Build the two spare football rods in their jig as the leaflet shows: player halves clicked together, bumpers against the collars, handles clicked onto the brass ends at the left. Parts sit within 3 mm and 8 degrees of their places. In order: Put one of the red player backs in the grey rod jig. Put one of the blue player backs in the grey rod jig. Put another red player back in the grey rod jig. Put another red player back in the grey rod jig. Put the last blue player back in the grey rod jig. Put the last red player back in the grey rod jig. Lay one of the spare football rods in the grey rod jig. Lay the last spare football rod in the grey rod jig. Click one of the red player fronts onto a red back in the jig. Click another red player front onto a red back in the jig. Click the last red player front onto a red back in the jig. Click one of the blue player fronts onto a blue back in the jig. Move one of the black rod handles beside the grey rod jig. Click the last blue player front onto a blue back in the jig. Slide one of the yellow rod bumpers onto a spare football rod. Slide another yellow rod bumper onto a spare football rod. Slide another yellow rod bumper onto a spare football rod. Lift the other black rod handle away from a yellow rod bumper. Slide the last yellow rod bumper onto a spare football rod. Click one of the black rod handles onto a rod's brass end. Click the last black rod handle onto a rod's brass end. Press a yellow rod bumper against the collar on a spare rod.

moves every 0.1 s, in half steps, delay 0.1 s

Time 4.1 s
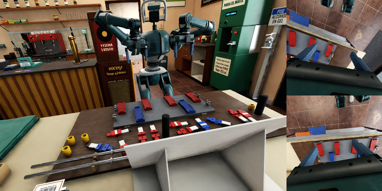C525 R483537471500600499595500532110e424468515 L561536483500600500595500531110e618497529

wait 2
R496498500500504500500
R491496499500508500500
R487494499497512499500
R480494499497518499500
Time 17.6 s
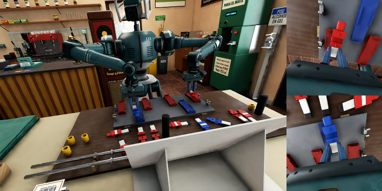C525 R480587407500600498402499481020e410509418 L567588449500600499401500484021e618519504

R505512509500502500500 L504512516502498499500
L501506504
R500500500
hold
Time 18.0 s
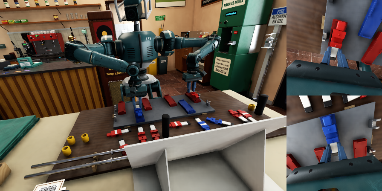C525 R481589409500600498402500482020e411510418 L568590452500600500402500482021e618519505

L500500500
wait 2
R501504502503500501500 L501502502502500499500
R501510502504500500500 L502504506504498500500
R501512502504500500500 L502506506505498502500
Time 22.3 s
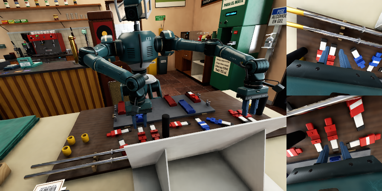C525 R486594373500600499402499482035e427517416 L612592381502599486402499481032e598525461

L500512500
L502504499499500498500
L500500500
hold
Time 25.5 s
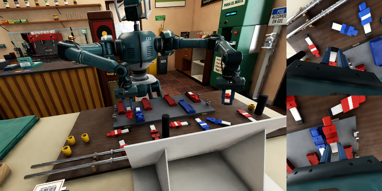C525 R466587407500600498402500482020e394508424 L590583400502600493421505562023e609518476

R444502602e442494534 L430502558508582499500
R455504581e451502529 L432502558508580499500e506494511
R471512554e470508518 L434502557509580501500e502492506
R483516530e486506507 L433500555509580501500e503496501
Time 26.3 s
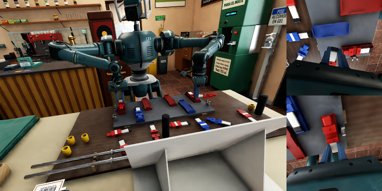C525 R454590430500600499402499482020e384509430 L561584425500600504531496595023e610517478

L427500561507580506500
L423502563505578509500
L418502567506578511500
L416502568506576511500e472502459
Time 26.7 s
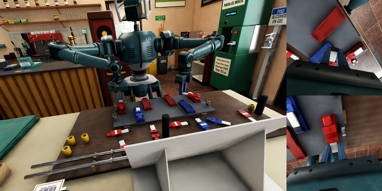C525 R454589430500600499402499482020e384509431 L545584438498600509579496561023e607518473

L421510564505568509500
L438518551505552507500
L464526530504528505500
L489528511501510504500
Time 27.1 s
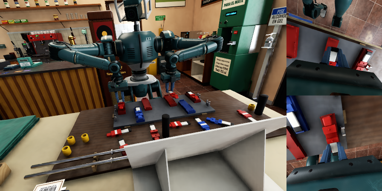C525 R454589429500600499402499482020e384509431 L530586451498599514598499520023e601521465

L500518500
hold
hold
hold
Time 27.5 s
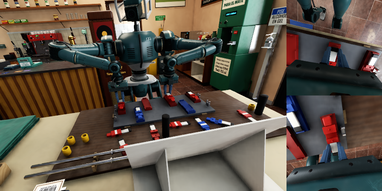C525 R454589429500600499402499482020e384509431 L529590451497599515598500518023e601522466

R500506500504500500500 L500506500502500499500
R500512500507500502500 L499510503504500500500
R499512498 L499512503504500500500
R499510498 L500508500
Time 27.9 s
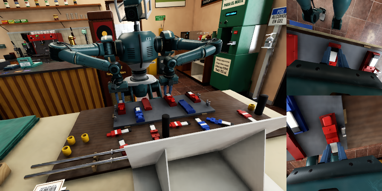C525 R454591429499600502402499482020e384510430 L529591451497599517598500518023e601523465

R499508498 L501508497
R499508498 L500508496
R500510500497500499500 L499512498497498499500
R500510500495500498500 L499514503496498500500
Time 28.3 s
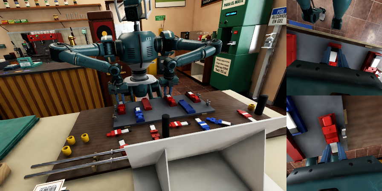C525 R454593429499600502402500482020e384511430 L529593451497599516598500518023e601524465

R500506500 L499510503496500500500
L501504502
R500504500500500500500
hold
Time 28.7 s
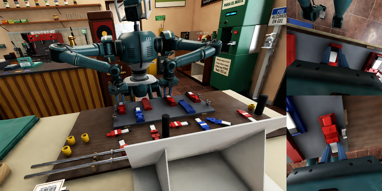C525 R454594429500600499402500482020e384512430 L529594451497599513598500518023e601524465

hold
R500504500502500499515 L501502502502500499515
L500502500502500499510
L500502500
hold
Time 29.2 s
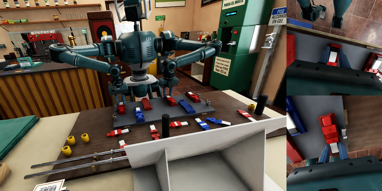C525 R454594429500600500402500482035e384512430 L529594451497599514598500519033e601525465

hold
hold
R501484497 L503482497
R507468491 L510466488500496500500
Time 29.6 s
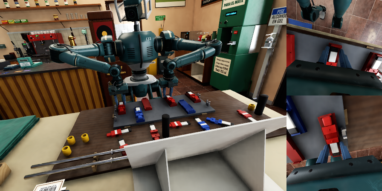C525 R454593429500600500402500482035e384511430 L529593451497599514598500519033e601524465

R530464465 L533464458497488499500
R555470437499500503500e558478466 L560472426497480497500
R573484415e576484457 L578484407496474495500
R579494409e585494460 L583496401496470495500
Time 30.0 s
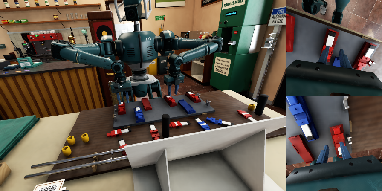C525 R464587417499600499402499482035e394507424 L540587437498599512595499531033e605519470

R582500405 L585500396494464496500
R582500405 L586500398493462494500e499492498
R582500405 L584498398493462494500
R582500405 L583500396494462496500
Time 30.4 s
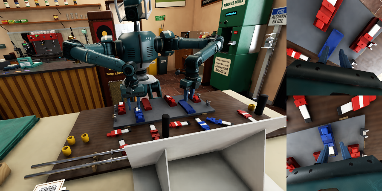C525 R482586397499600500402499482035e414509417 L558587415499600507583497556033e605518469

R580502406497500499500 L585502396492462496500
R576506412 L584502398492464496500
R559518429 L584502398492466496500
R538532454 L579506402492470496500
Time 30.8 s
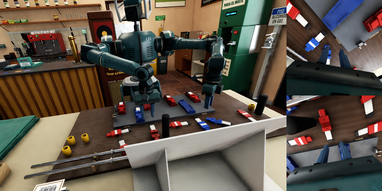C525 R498588379499600500402499482035e435516416 L577587393499600503564499577033e599520462

R518534474 L562518419495476498500
R505528490 L541530444497482497500
R499516498 L523536470497490497500
L507530489
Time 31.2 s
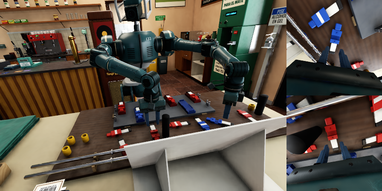C525 R500593376499600500402499482035e440520416 L587592380500600500553500585033e590524454

L499518498
hold
L498502501
hold
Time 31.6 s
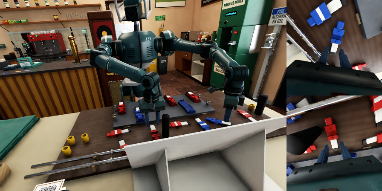C525 R500593376499600499402499482035e440520416 L587594380500600500553500585033e589525454

hold
hold
R500510500 L500510500
R500520500 L500518500
R501528502500502500500 L499526498
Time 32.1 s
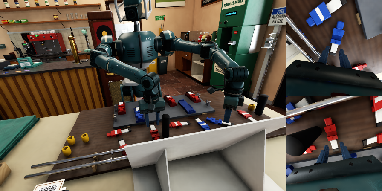C525 R500595376500600499402499482035e440521417 L587596380500600500553500585033e589526454

R501528502 L499528498
R501522502 L500524500
R500514500 L500516500
R500506500
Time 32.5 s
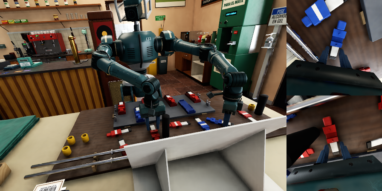C525 R500600376499600499402499483035e441524417 L587601380500600500553500585033e588529453

hold
R500500500500500500464 L500498500500500500467
hold
hold
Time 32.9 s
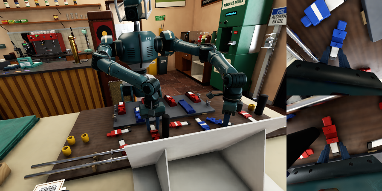C525 R500600376499600499402499483023e441524417 L587601380500600500553500585022e587529453

hold
hold
hold
R500482500 L501482502
R500464506 L498462505500496500500
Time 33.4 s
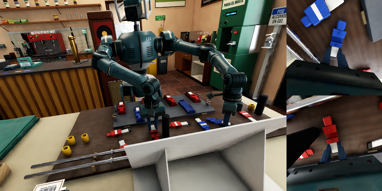C525 R500600376499600499402499483020e441523417 L587601380500600500553500585021e588528453

R496444534 L484446519499470503500
R491438567 L468444533501440502500
R486454599 L461458544501424502500e540468534
R482478622e449458500 L457478550501420502500
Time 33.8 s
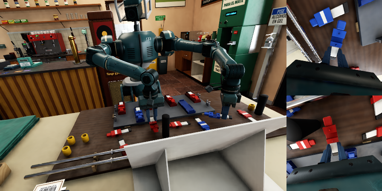C525 R499588386500600498402500483020e431514416 L582590385500600499526501597021e596521459

R479494627 L458492552503420501500
R482496628 L459494550503418501500
R482500628 L461500549501418502500
R482498624 L462498546501418502500
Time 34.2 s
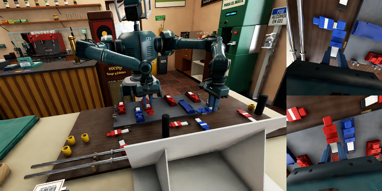C525 R496587413500600498402500482020e424508416 L573588396500600500467500594021e601518465

R483500609502498499500 L462498546503418501500
R487504586 L461498544502418499500
R493512556 L459498545500418500500
R498516529 L460498547500420500500
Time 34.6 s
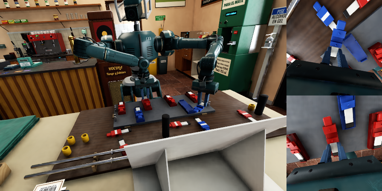C525 R493587434501600498402500482020e424507416 L565588406500600500419500558021e604518469

R498510511 L458498552501418502500
L454500554503420501500
R500500500 L454502554502430499500
L458506548502442499500
